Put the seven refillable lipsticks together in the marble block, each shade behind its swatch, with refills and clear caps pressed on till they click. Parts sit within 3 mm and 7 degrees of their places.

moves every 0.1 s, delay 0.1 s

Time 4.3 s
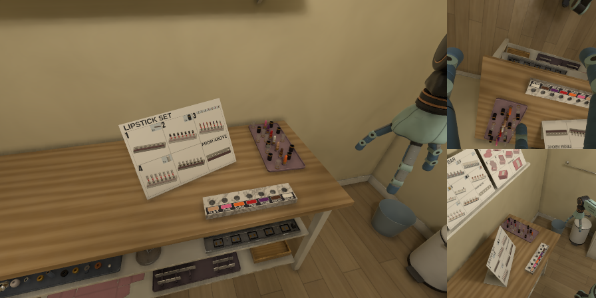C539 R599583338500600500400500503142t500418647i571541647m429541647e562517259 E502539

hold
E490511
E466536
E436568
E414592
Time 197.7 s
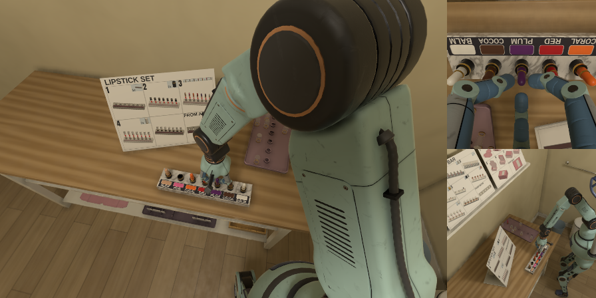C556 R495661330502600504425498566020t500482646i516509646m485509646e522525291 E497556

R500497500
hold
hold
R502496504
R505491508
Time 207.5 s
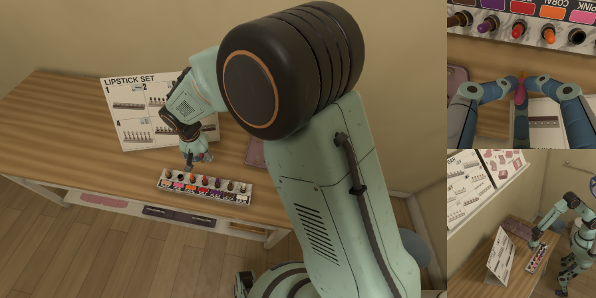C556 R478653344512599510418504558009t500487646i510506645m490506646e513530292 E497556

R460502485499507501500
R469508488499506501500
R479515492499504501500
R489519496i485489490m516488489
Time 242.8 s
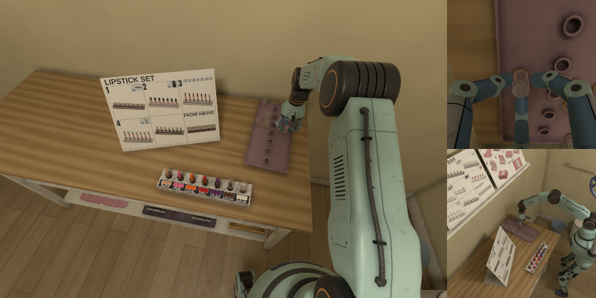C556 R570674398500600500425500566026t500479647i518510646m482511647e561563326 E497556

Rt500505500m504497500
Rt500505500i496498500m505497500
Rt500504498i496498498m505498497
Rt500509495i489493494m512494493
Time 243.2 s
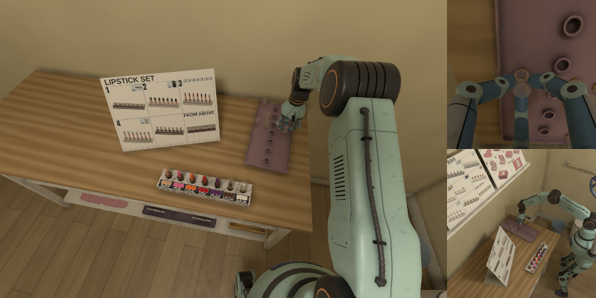C556 R570674398500600500425500566018t500484647i515509647m485508648e561563326 E497556

Rt500514492i482489489m518490488
Rt500514492i482489488m519489488
Rm518489489
R500497500i482490489
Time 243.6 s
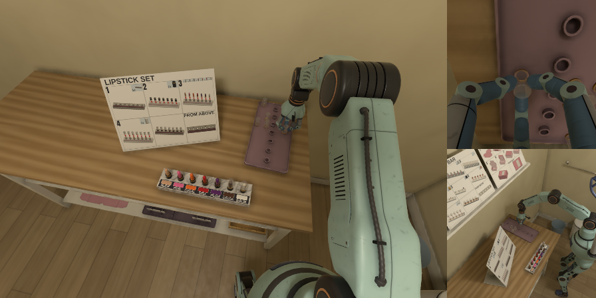C556 R570674398500600500425500566015t500485646i514508646m486508646e561563326 E497556

R500491499i483490490
R500484499m518490489
R500477500
R499471500
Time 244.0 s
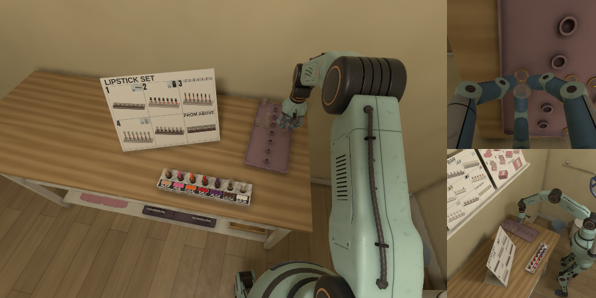C556 R569669397500600500425500566015t500485646i514508645m486507646e561561325 E497556

R496467497
R489471492
R480480485
R473487480
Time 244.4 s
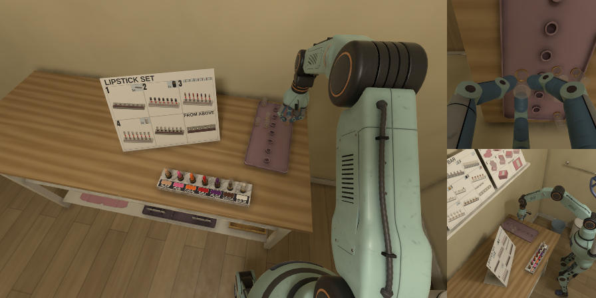C556 R566657395500600500425500567015t500485646i514508645m486507646e559552321 E497556

R468492476500500501500
R466494474
R465496475
R465496476
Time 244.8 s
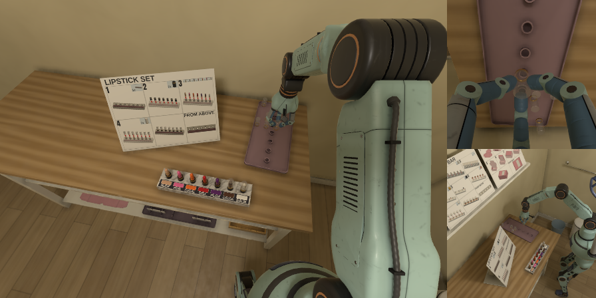C556 R552653385500600501425499567015t500485646i514508645m486507646e553541314 E497556

R465496475
R466496474500500501500
R466496474
R465496474
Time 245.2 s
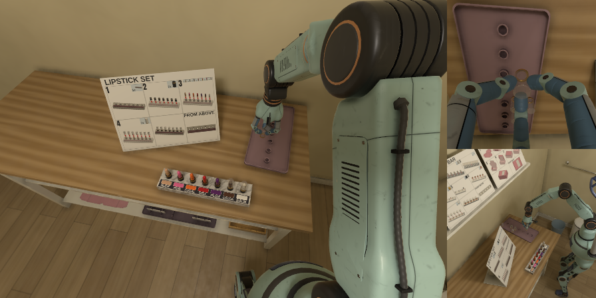C556 R537652373499600501425499567015t500485646i514508645m486507646e546533308 E497556

R465496475i484489490m519491489
R467496475
R468496473500500501500
R470497470
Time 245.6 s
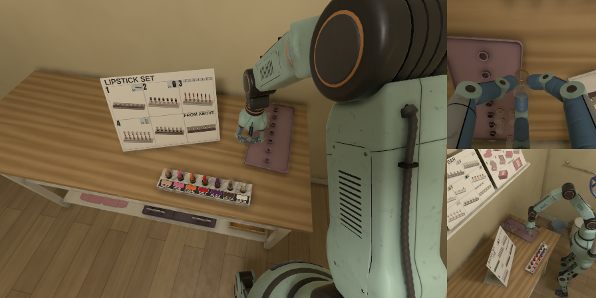C556 R522650362499600501425499567015t500485646i514508646m486508646e539528301 E497556

R471497468
R472498467
R473498466
R473498466500500501500
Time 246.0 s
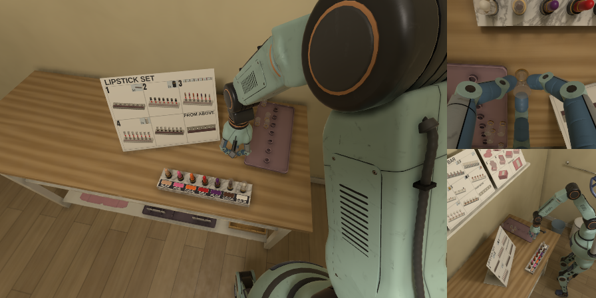C556 R509649348499600502426498567015t500485646i514508646m486508646e534523294 E497556

R473499466
R475500469
R479502475
R486507482
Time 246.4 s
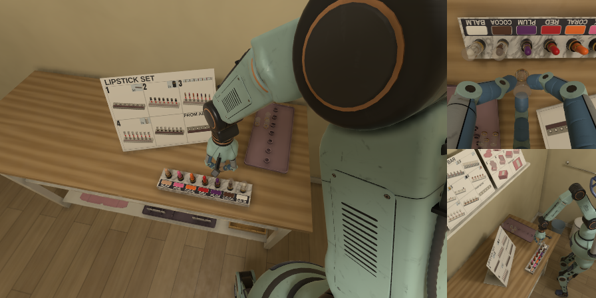C556 R498648334498600502426497567015t500485646i514508646m486508646e530519287 E497556

R493513491
R497513497
R499509500500500501500
R500506500
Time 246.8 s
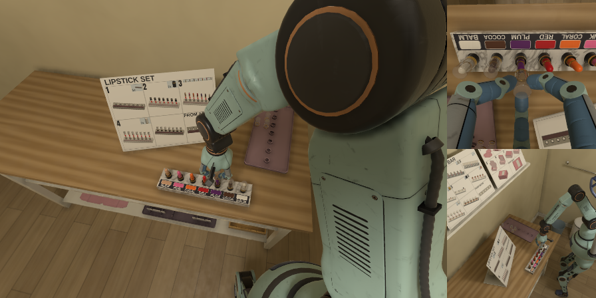C556 R495653330498600502425497567015t500485646i514508646m486508646e527520287 E497556

hold
Ri483491490m517490490
hold
hold
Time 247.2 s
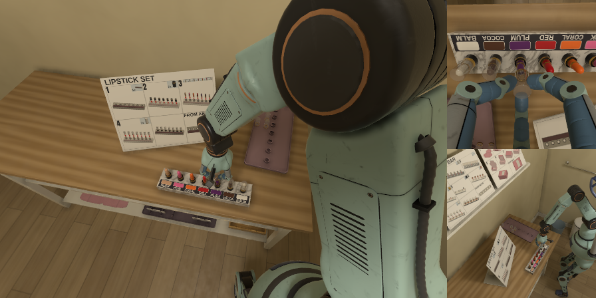C556 R495654330497600502426497567015t500485646i514508645m486508646e526521288 E497556

hold
R500501500501500498500
R501503499
R500504499
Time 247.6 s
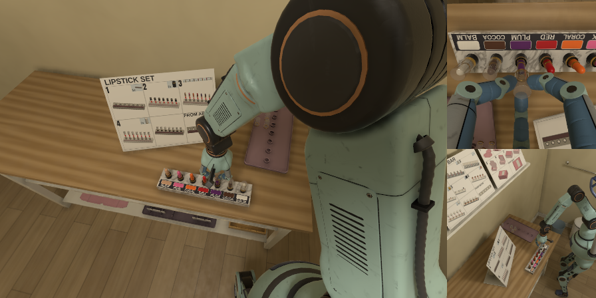C556 R495655330499600503425497567015t500485646i514508645m486508646e526521288 E497556

R500505500
R500505500
R501505500
R501505500
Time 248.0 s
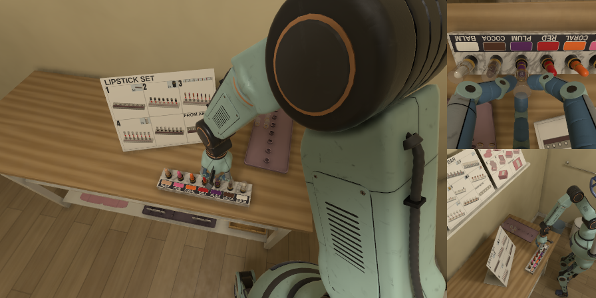C556 R495657330499600503425498567015t500485646i514508645m486508646e525522289 E497556

R500505500
R500505499
R500505499
R500505500
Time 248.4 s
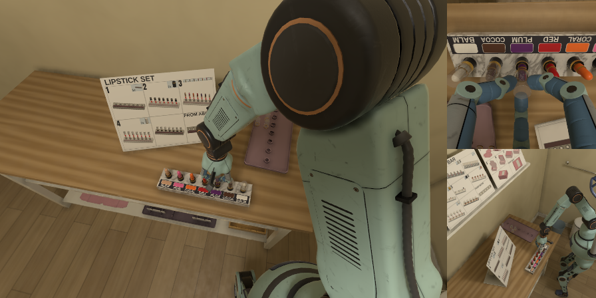C556 R495659330499600503426498567015t500485646i514508645m486508646e524523290 E497556

R500505500
R500505500
R500506500
R500505500
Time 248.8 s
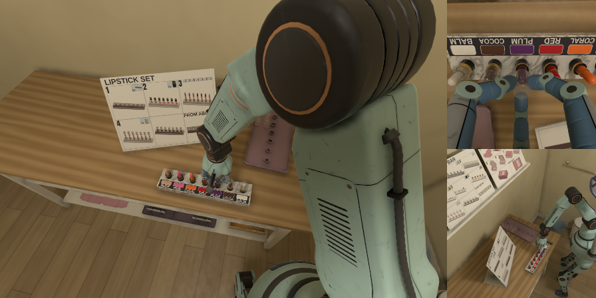C556 R495661330499600503426498567015t500485646i514508645m486508646e523524291 E497556

R500505500
R500505500
R500505500
R500505500
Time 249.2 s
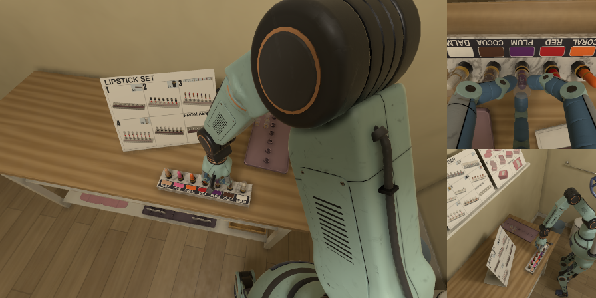C556 R495663330499600503426498567015t500485646i514508645m486508646e523526292 E497556

R500505500i483489490m518491490
R500505501
R500504500
R500500500
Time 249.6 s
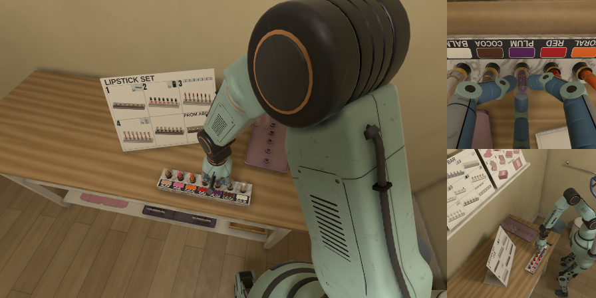C556 R495665330499600503425497567015t500486645i514508645m486508646e522527294 E497556

hold
hold
hold
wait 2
Rt500512495i485490491m517491491
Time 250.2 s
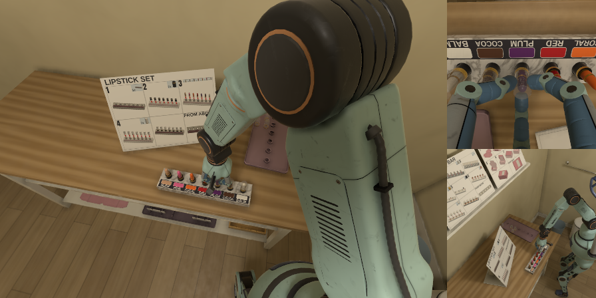C556 R495665330499600503426498567015t500485646i514508646m486508646e522527293 E497556

Rt500505498i493495497m508496497
Rt500499500i500501500m499500500
Rt500498500i502502500m498501500
Rt500498500i502501500m498502500
hold
Ri501500500
hold
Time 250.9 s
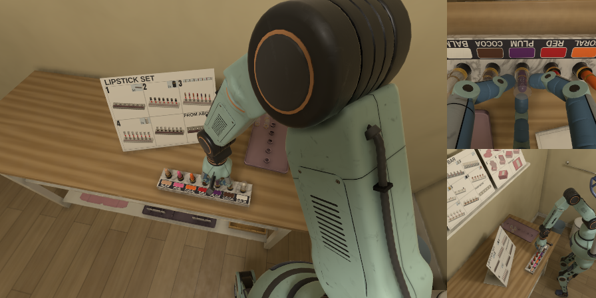C556 R495665330499600503425498567021t500482646i517509646m484510646e522527293 E497556

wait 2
R500499500t500499500m499500500
R500497500t500498500
R500494500t500497500i501501500
R500491500m499500500
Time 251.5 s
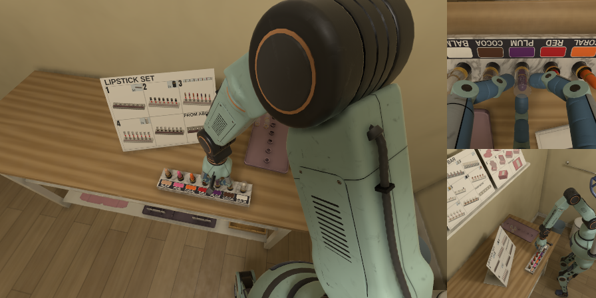C556 R495664330499600503426498567023t500481646i517510646m483510646e522526293 E497556

R500488500
R500487500
R500488500
R500492500
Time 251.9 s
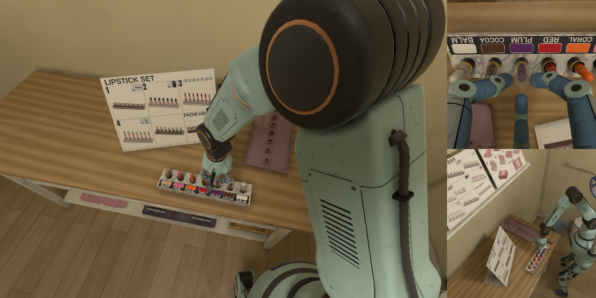C556 R495659330499600503425497567025t500479646i518510646m482510646e524524290 E497556

hold
hold
R503497505
R506494510
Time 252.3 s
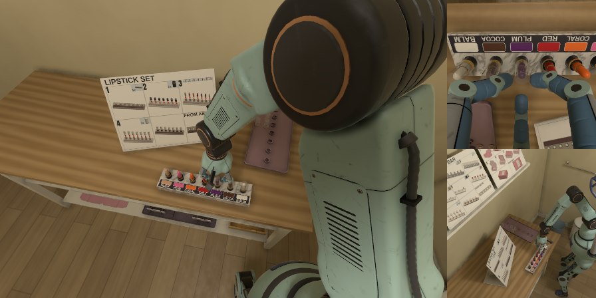C556 R495657330499600503425498567025t500479646i518510646m482510646e525523289 E497556

R510493516500501500500
R514493520500502499500
R521495526500504499500
R526498531500506500500
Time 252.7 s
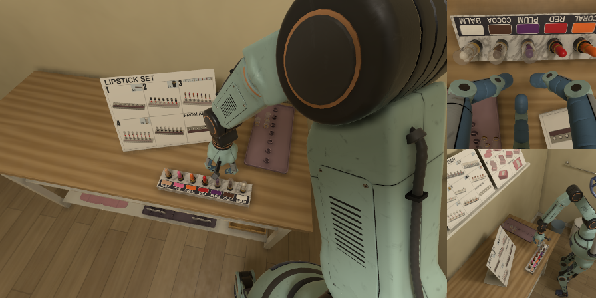C556 R500654338500600503427498568025t500479646i518510646m482510646e528522290 E497556

R528499533499507500500
R528499534499507500500
R528499534500507500500
R528499534500507499500
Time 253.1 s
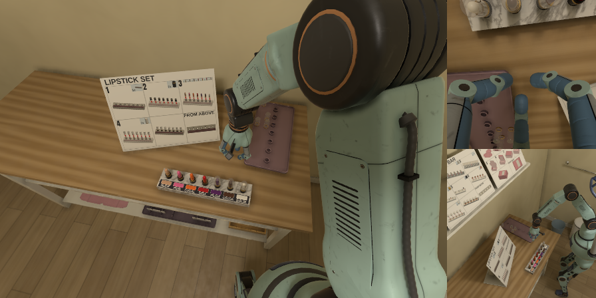C556 R513654352499600501435499576025t500479646i518510646m482510646e533525297 E497556

R527500534500507499500
R525500535500507500500
R524500537500507500500
R525500537500507500500
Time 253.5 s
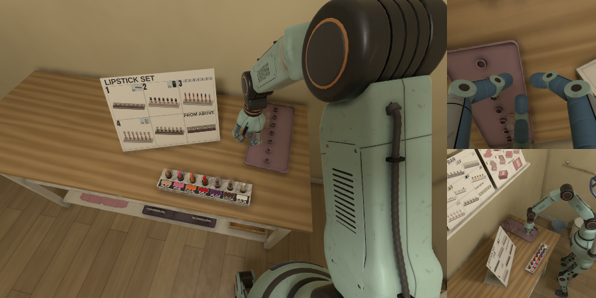C556 R524653368500600500443499582025t500479646i518510646m482510646e538531304 E497556

R525500536500507499500
R525500536500507499500
R523500538500507500500
R520501538500507500500
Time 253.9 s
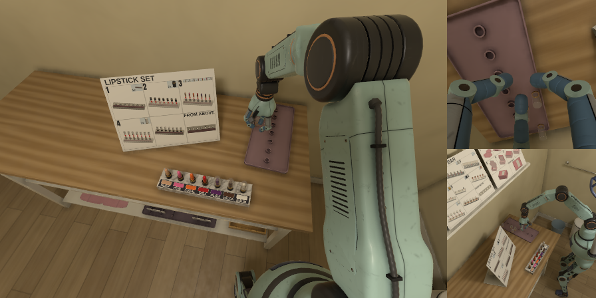C556 R535653384500600499452501588025t500479646i518510646m482510646e543539313 E497556

R513502539
R506503540501502500500
R501505538
R498510534
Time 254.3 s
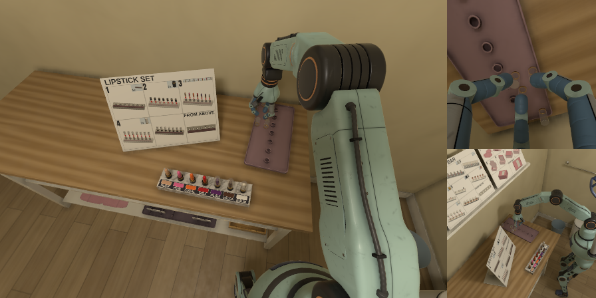C556 R540654401500600499457501590025t500479646i518510646m482510646e546553322 E497556

R498516522
R498521511
R499520504
R500516501
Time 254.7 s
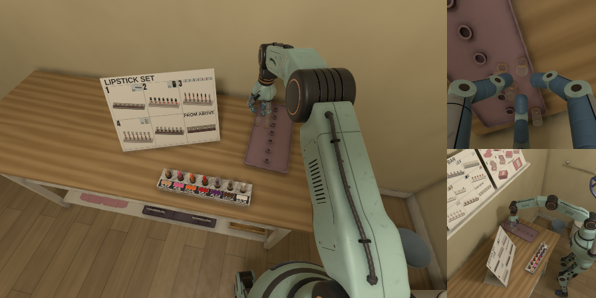C556 R539661409500600499457501590025t500479646i518510646m482510646e546568328 E497556

R500508500
hold
hold
R500504500
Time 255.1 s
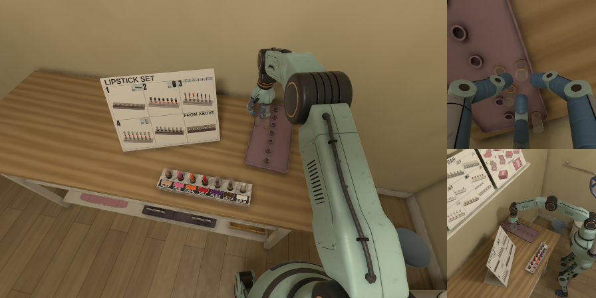C556 R539665409500600500457500590025t500479646i518510646m482510646e546571329 E497556

R500509500
R500514500
R499516500
R499516500
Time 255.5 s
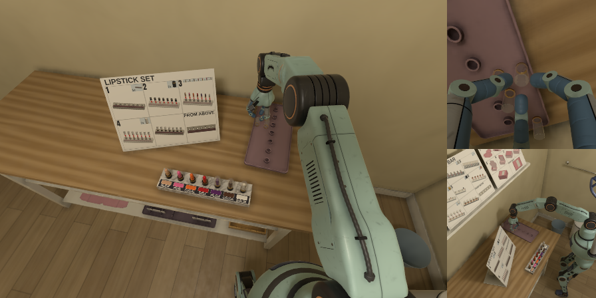C556 R539669409500600500457500590025t500479646i518510646m482510646e546573329 E497556

R500514500
R500509500
R500505500
R500503500
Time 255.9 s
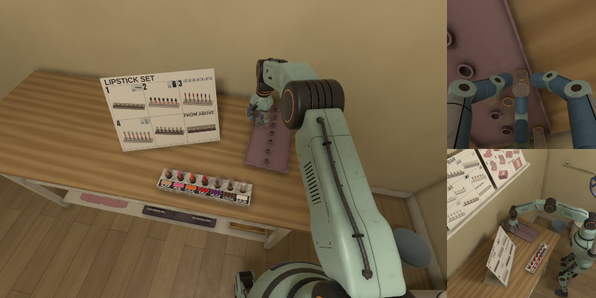C556 R539674409500600500457500590025t500479646i518510646m482510646e545576330 E497556

R500501500
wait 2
Rt500504500i497498500m504498500
hold
Ri497498501m504498500
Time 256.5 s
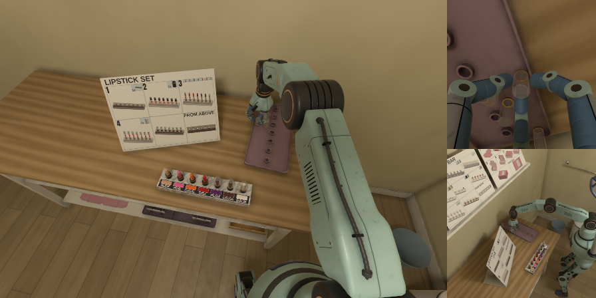C556 R539674409500600500457500590024t500480646i518510646m483510647e545577330 E497556

Rt500504501i497498501m505498500
Rt500499500i496498500m500500499
Rt500504498i494497497m507496497
Rt500510495i487493492m514492492
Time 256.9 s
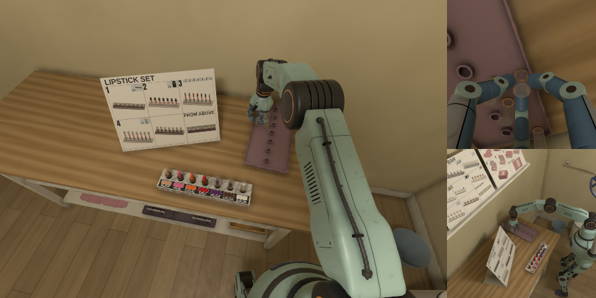C556 R539674409500600500457500590019t500483647i515509647m485509647e545576330 E497556

Rt500511495
hold
R500499500
R500494500
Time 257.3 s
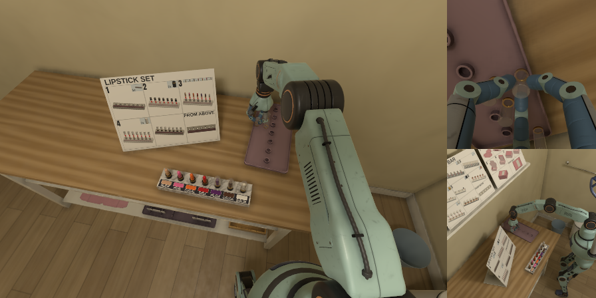C556 R539674409500600500457500590016t500484646i513508646m486508646e545577330 E497556

R500488500i489493494
R500480500
R500474499
R499469497
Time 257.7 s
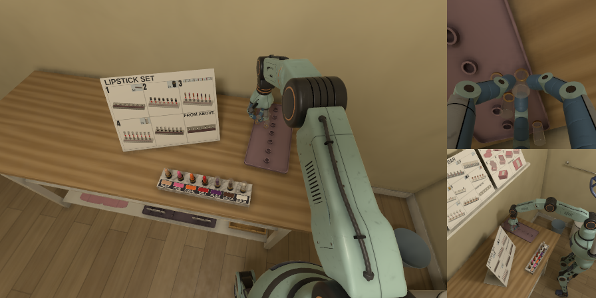C556 R539669409500600500457500590016t500484646i514508646m486508646e545573329 E497556

R497468494
R493474484500498500500
R489482474500496499500
R486489467500495499500
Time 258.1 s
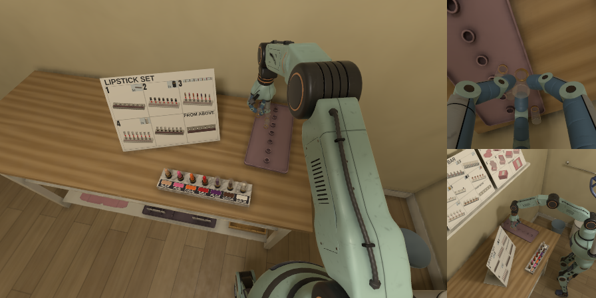C556 R538657406500600500456500590016t500484646i514508646m486508646e545561325 E497556

R485493463499494500500t500510495i488493493m514492492
R485494460499494500500
R485494460500495500500t500512494i487492492m515491491
R484495460500495500500t500513494i485491491m517490490
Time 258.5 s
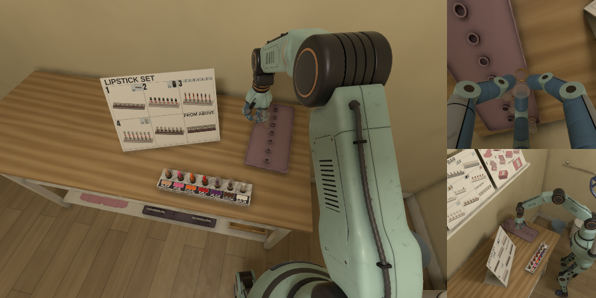C556 R531653390500600500449500586016t500484646i514508646m486508646e542545316 E497556

R485496461499495500500t500512494i487492492m515491491
R484496461499494500500t500513494i485491491m517490490
R484495462499494500500t500514493i484490490m518489489
R482495463499495500500t500509495i490493494m512492493
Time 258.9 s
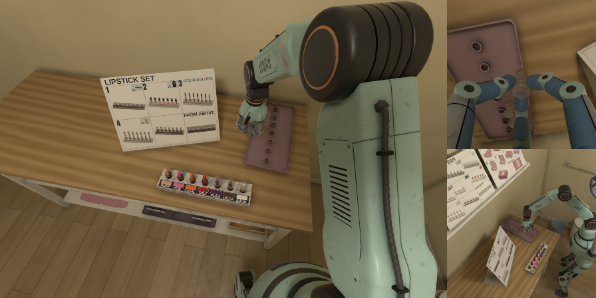C556 R524651373501600501442500581015t500484646i514508646m487507646e539533306 E497556

R479496465499495500500
R474497468500495500500
R470498472500496500500i489494494m512493493
R468498474499496500500t500510496
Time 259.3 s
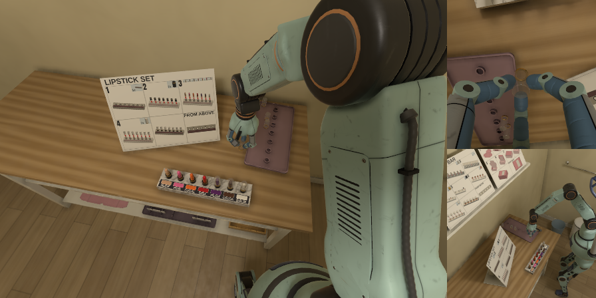C556 R515649357501600501436499577016t500483646i514507646m486507646e535526298 E497556

R466498475499496500500
R466499475500496500500
R466499474500495500500
R466499474499495500500
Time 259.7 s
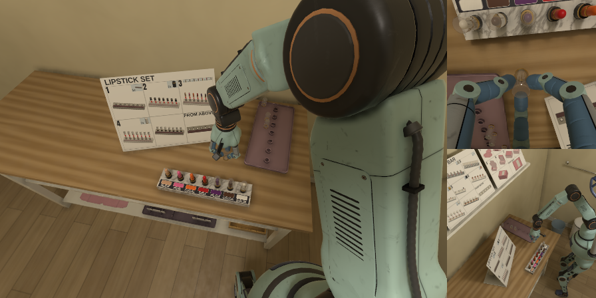C556 R501649346501600501431500573016t500483646i514507646m486507646e529523292 E497556

R467499476499496500500
R471501479500496501500
R477504482500497501500
R487510490
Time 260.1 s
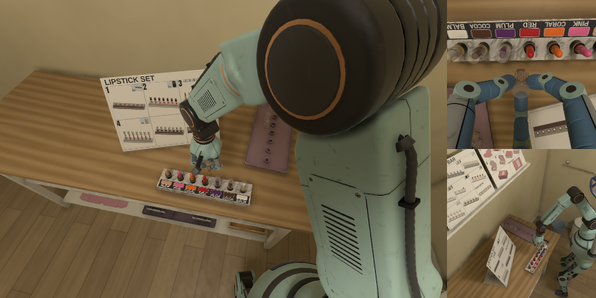C556 R486649335501600501426500568016t500484646i514507646m486507646e523522288 E497556

R495514496
R499512499
R500508500
hold
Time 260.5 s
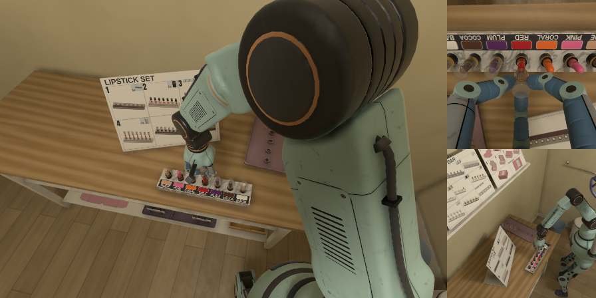C556 R483653332501600501426500567016t500484646i514507646m486507646e519525289 E497556

hold
hold
hold
R501502500
R501503500
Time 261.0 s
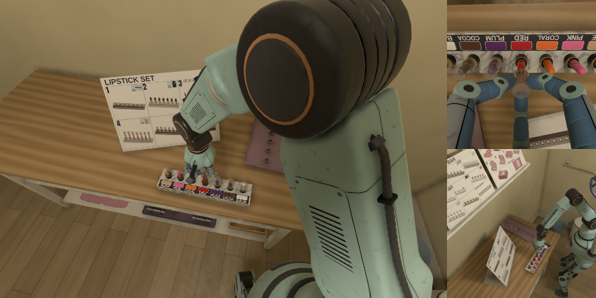C556 R483654333501600501426500567016t500484646i514507646m486507646e519525289 E497556

R500504500
R500505500
R500505500
R500505500
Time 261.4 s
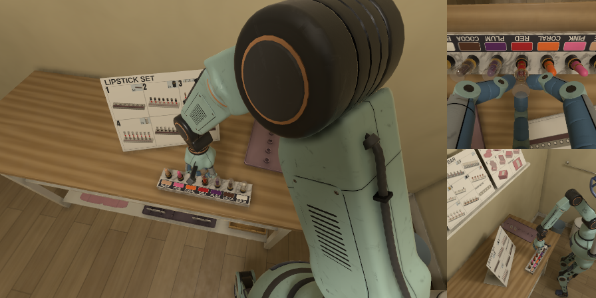C556 R483656333501600501426500567016t500484646i514507646m486507646e519526290 E497556

R500505500
R500505500
R500505500
R500505500
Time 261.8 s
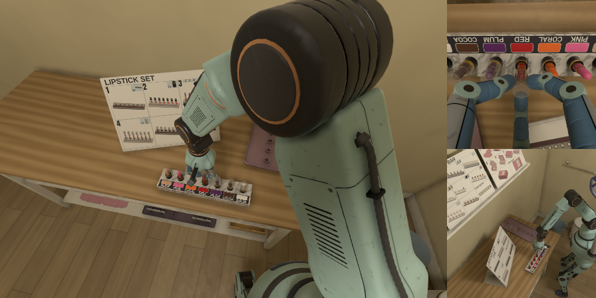C556 R483658333501600501426500567016t500484646i514507646m486507646e518527291 E497556

R500506500
R500506500
R500505500
R500505500t500510495i490493494m512493494
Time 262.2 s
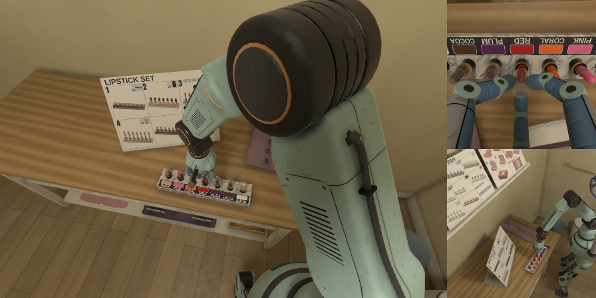C556 R483661333501600501426500567016t500484646i514507646m486507646e517528292 E497556

R500505500
R500505500
R500505500
R500505500
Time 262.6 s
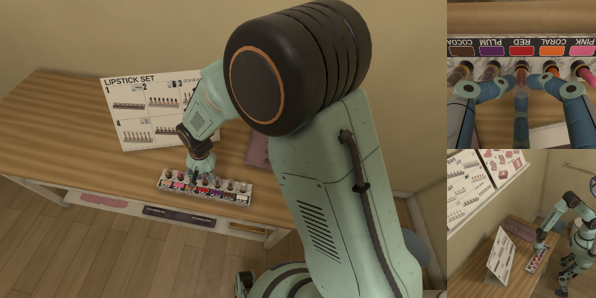C556 R483663333501600501426500567016t500484646i514507646m486507646e516530293 E497556

R500505500
R500505500
R500505500
R500506499t500511494i488492493m513491492
